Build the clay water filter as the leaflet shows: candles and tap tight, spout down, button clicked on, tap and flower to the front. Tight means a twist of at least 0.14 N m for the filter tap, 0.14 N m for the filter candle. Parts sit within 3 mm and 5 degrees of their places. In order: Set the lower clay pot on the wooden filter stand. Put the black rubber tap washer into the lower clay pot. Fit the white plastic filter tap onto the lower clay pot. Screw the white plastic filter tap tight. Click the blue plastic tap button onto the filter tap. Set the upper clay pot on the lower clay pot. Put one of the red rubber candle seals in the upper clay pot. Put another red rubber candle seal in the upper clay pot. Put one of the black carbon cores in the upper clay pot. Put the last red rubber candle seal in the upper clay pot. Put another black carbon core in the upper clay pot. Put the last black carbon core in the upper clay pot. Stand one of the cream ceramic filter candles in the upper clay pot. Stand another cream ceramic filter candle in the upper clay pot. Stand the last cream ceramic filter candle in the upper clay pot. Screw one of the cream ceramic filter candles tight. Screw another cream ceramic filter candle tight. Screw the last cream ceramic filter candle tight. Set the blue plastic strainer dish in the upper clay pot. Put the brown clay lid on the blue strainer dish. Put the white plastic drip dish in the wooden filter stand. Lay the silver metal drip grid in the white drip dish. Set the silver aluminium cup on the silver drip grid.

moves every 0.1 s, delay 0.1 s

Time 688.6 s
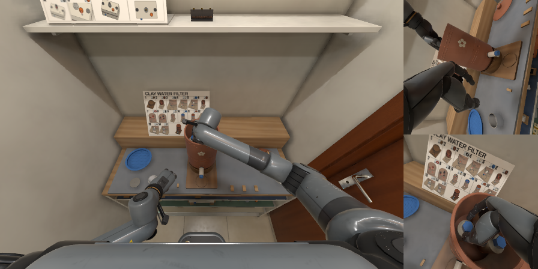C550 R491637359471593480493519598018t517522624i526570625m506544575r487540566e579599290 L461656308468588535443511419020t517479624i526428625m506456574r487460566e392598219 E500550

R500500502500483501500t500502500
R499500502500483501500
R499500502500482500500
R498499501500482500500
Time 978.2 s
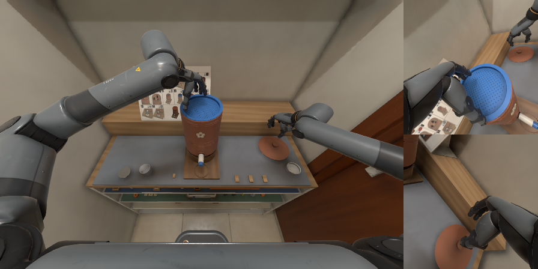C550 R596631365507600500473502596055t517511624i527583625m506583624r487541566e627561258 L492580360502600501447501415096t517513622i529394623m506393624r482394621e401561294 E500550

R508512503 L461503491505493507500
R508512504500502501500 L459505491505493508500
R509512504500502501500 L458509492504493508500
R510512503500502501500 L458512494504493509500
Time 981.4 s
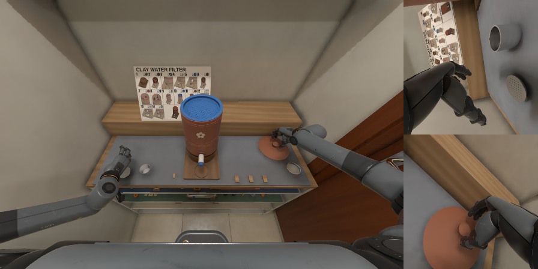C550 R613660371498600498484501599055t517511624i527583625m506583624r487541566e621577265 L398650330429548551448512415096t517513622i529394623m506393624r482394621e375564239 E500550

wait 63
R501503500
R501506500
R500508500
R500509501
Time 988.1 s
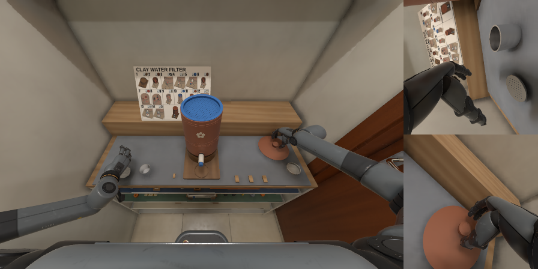C550 R614662371498600498484501599055t517511624i527583625m506583624r487541566e620578266 L398650330429548551448512415096t517513622i529394623m506393624r482394621e375564239 E500550

R500509500
R500509500
R500507500
R500505500
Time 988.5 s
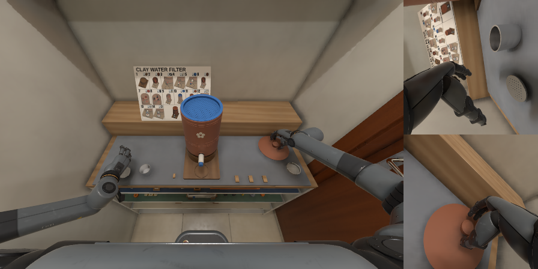C550 R614666371498600498484501599055t517511624i527583625m506583624r487541566e619580267 L398650330429548551448512415096t517513622i529394623m506393624r482394621e375564239 E500550

hold
hold
hold
Rt500505500i500495500m500495500
hold
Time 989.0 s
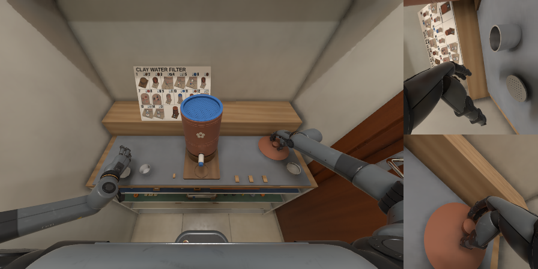C550 R614666371498600498484501599055t517511624i527583625m506583624r487541566e618581267 L398650330429548551448512415096t517513622i529394623m506393624r482394621e375564239 E500550

Rt500505500i500495500
Rt500504500i500495500m500496500
Rt500504500i500495500m500496500
Rt500504500i500495500m500496500
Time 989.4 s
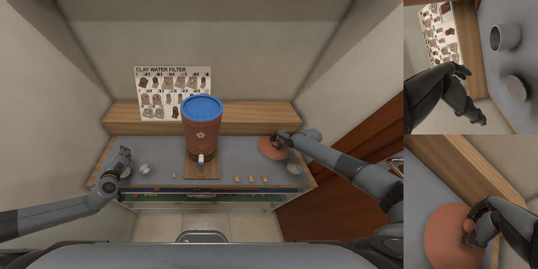C550 R614667371498600498484501599043t517517624i526576625m506577624r487541566e618581267 L398650330429548551448512415096t517513622i529394623m506393624r482394621e375564239 E500550

Rt500504500i500495500m500496500
Rt500504500i500495500m500496500
Rt500504500i500495500m500496500
Rt500500499i500500499m500496501
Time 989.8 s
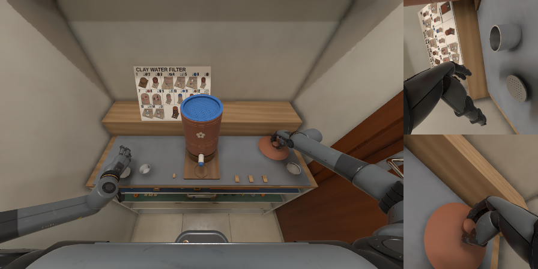C550 R614666371498600498484501599034t517520624i526571625m506572624r487541566e618581267 L398650330429548551448512415096t517513622i529394623m506393624r482394621e375564239 E500550

Rt500499500i500501500m500496501
Rm500495500
Rt500502500m500499499
Rt501512498i500495499m500495498r500500499
Rt501518496i499492498m500493497r500500497
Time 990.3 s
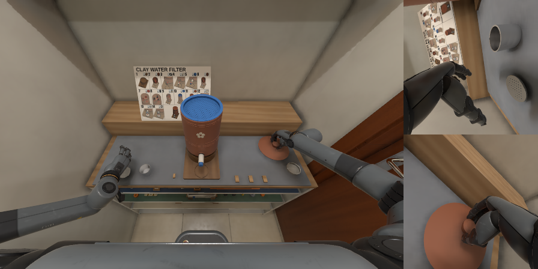C550 R614667371498600498484501599032t517521624i526571625m506569625r487541566e618581267 L398650330429548551448512415096t517513622i529394623m506393624r482394621e375564239 E500550

Rt501513498i500494499
Rt501515497i500494499m500492497r500500497
Rt502517496i499492498m500491497r500500497
Rt502519495m500490496
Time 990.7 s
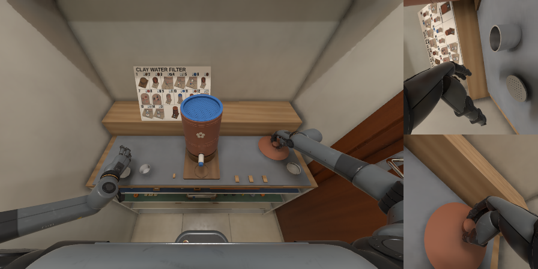C550 R614667371498600498484501599030t516522623i526570624m506568624r487541562e618581267 L398650330429548551448512415096t517513622i529394623m506393624r482394621e375564239 E500550

Rt502520495i499490498m500488496r500500497
hold
Rr500501497
hold
hold
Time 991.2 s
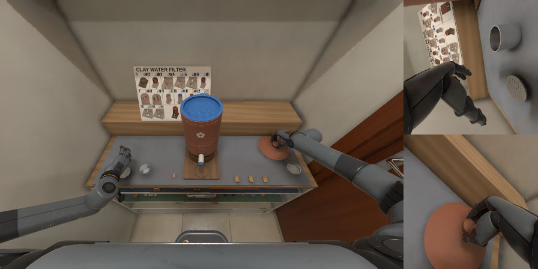C550 R614667371498600498484501599030t516522623i526569625m506568624r487541559e618581267 L398650330429548551448512415096t517513622i529394623m506393624r482394621e375564239 E500550

Rm500489496r500501498
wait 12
R500499500
R500497500
R500495500
R500493500t502522494i499490497
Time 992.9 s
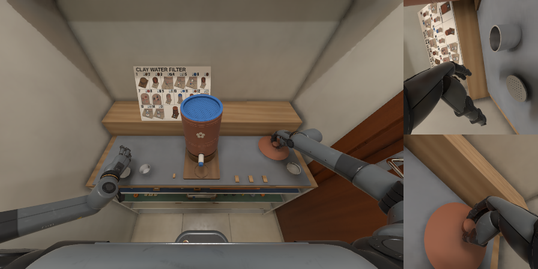C550 R613666371498600498484501599030t516522623i526569625m506568625r486542556e618580266 L398650330429548551448512415096t517513622i529394623m506393624r482394621e375564239 E500550

R500490500t503525493i499488497m500487496
R500489499t503527492i499487496m500486495
R500489499t503529491i499486496m500485494
R500488500
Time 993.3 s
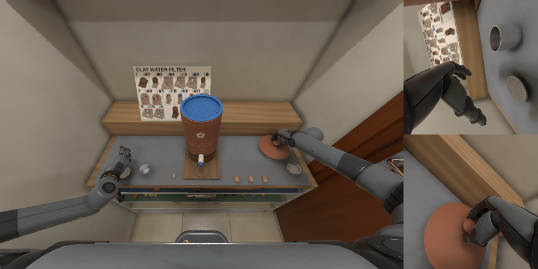C550 R614663371498600498484501599029t516522623i526569624m506568625r486542556e620579265 L398650330428548551448512415096t517513622i529394623m506393624r482394621e375564239 E500550

R500489500
R500492500
hold
R499497499
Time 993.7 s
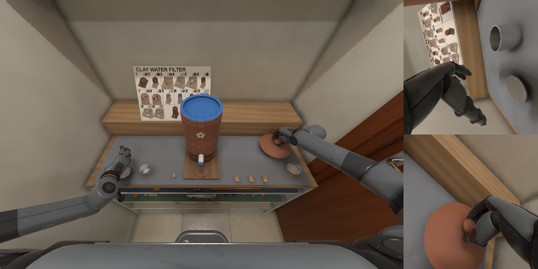C550 R614660371498600498484501599029t516523623i526569624m506568625r486542556e620577265 L397650330428548551448512415096t517513622i529394623m506393624r482394621e375564239 E500550

hold
hold
hold
hold
hold
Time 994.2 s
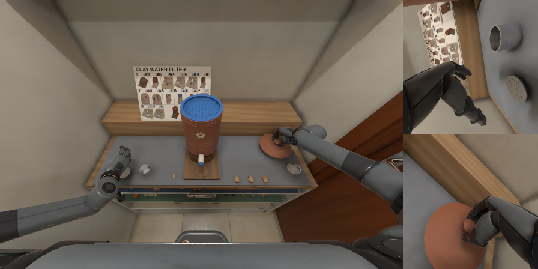C550 R614660371498600498484501599029t516523623i526569624m506568625r486542556e620577265 L397650330428548551448512415096t517513622i529394623m506393624r482394621e375564239 E500550

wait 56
R500496499
R500494498
R499492497
R498491495
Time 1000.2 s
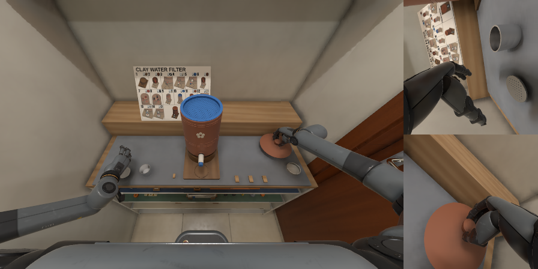C550 R613659370497600498484501599029t516523623i526569624m506568625r486542556e621576264 L397650330428548551448512415096t517513622i529394623m506393624r482394621e375564239 E500550

R498488494
R497484493
R496479492500499500500
R494476491
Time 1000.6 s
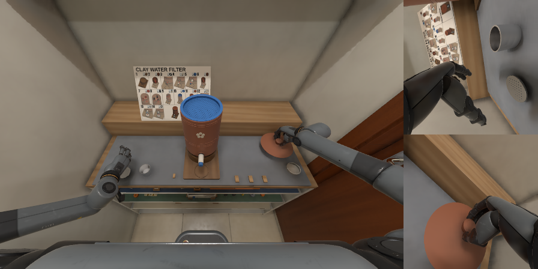C550 R612653367498600498484501599029t516523623i526569624m506568625r486542556e624572260 L397650330428548551448512415096t517513622i529394623m506393624r482394621e375564239 E500550

R491472492
R489468492500499501500
R488466492500498500500
R486464493500498500500e506474493
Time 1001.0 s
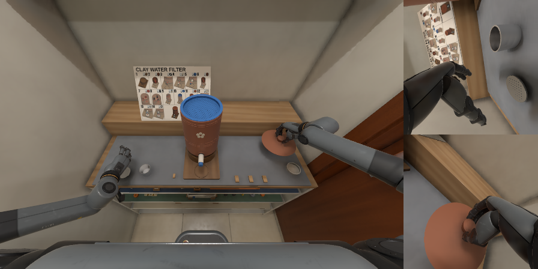C550 R608640364498600499482501598029t516523623i526569624m506568625r486542556e627564256 L397650330428548551448512415096t517513622i529394623m506393624r482394621e375564239 E500550

R483462493500498500500e505473494
R482461493500498500500e503475495
R480461494499497501500e502476495
R479462495500497501500
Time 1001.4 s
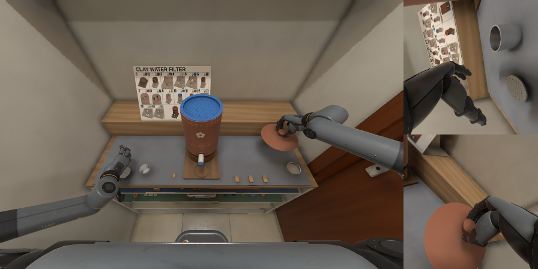C550 R601625361498600499479501598029t516523623i526569624m506568625r486542556e629553253 L397651330428548551448512415096t517513622i529394623m506393624r482394621e375565239 E500550

R478464495500497500500
R477463497500497500500
R475464497500496500500
R475463497500496500500
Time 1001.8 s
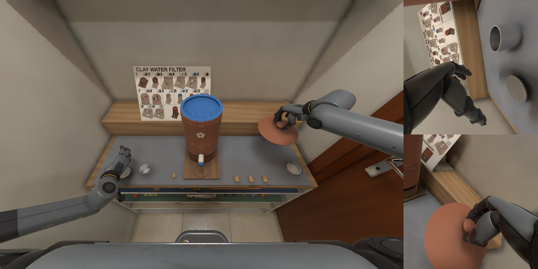C550 R590609359498600499474501597029t516523623i526569624m506568625r486542556e629546253 L397650330428548551448512415096t517513622i529394623m506393624r482394621e375564239 E500550

R474463497499496500500
R473464497499496500500
R473466498500496500500
R472468499500496501500
